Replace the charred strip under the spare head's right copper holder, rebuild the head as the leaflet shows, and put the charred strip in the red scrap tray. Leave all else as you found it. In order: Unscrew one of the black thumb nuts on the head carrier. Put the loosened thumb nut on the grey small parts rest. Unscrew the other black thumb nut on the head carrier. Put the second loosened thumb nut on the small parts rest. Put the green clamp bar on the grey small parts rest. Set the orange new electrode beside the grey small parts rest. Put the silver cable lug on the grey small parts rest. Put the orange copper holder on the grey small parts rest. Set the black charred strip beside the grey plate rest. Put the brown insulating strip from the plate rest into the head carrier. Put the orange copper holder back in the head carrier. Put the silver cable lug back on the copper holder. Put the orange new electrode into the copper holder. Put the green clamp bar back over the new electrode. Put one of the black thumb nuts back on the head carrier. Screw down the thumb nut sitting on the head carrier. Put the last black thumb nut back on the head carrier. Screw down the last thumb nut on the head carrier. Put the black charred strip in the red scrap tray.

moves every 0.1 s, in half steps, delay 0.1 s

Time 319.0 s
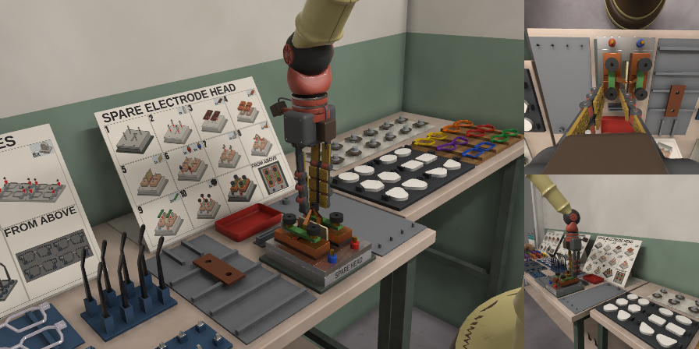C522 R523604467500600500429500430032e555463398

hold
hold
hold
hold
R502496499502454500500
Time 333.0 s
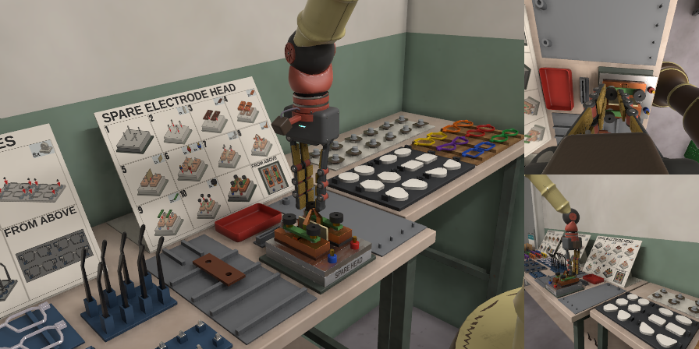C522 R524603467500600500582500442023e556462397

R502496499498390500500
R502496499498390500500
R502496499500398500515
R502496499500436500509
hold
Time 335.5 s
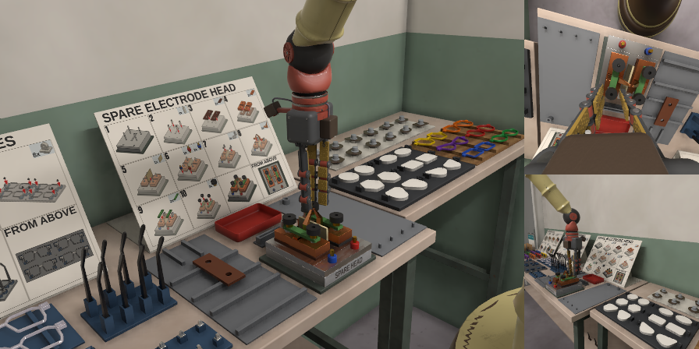C522 R523603467500600500435500424032e556463397

R502496499500512500500
hold
hold
hold
hold
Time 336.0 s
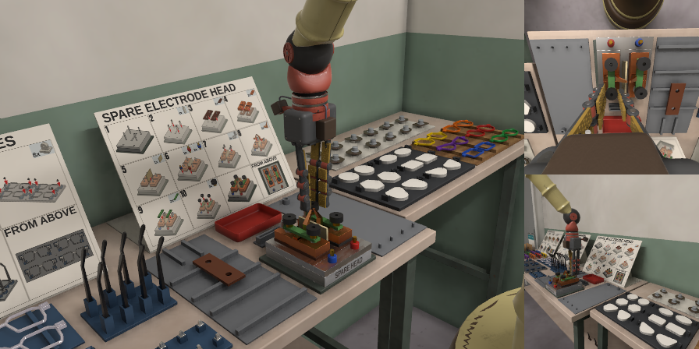C522 R523603467500600500428500431024e556463397

hold
hold
hold
R501496496
hold
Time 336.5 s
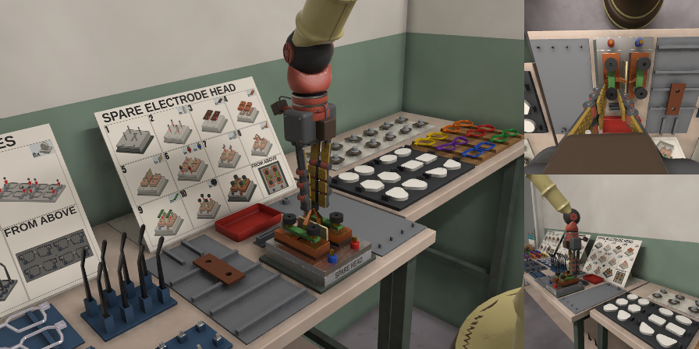C522 R523603467501600500428500431023e555463397

hold
R503496497500454500500
R503496497500410500500
R503496497500392502500
R503496497500390502500
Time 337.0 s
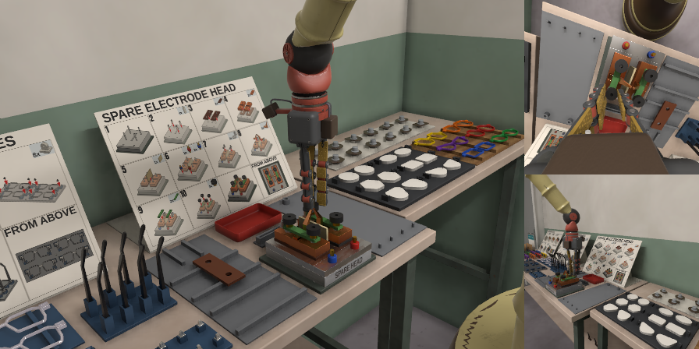C522 R523603467501600500463500407023e555463397

R503496497500388502500
R503496497500388500500
R503496497500390500500
R503496497498390500500
R503496497498390500500
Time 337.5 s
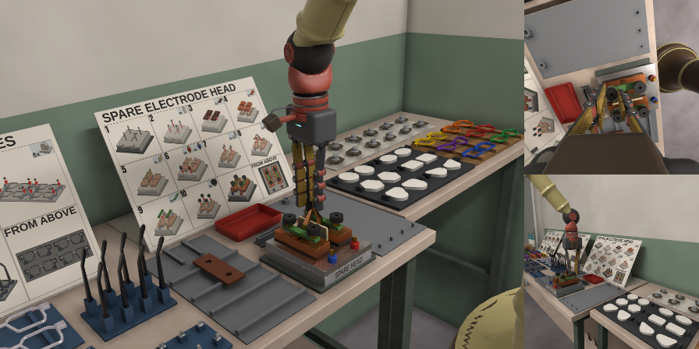C522 R523603467500600501560501420023e556462396

R503496497498390500500
R503496497498390500500
R503496497498388500500
R503496497498388500500
R503496497498398500515
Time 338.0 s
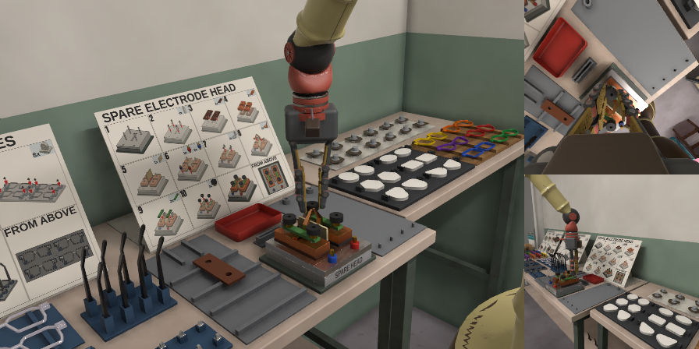C522 R523603467500600501599500510023e556462396

R503496497498436500509
R505496497498476500500
hold
hold
R502496499
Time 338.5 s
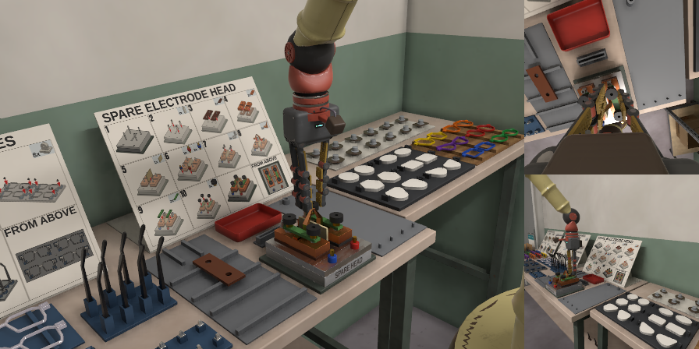C522 R524603467500600500588500547028e556462397

R502496500500506500500
R502498499500544500500
R502496499500584500500
R502496499500602500500
R500496498502606500500
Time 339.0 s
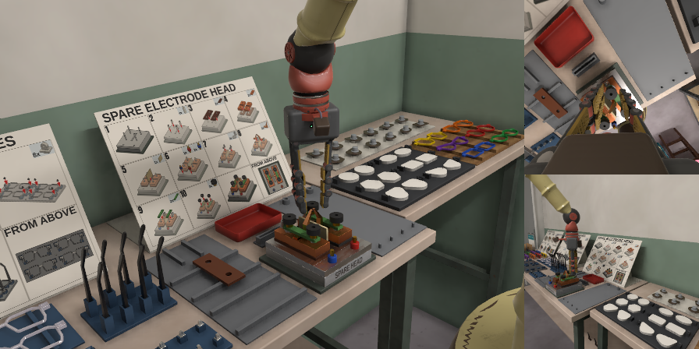C522 R524603467500600500600500507032e556463397

R503498497502608500500
R503496497500608500500
R502496499500606500500
R500496498500606500500
R500498498500608500500
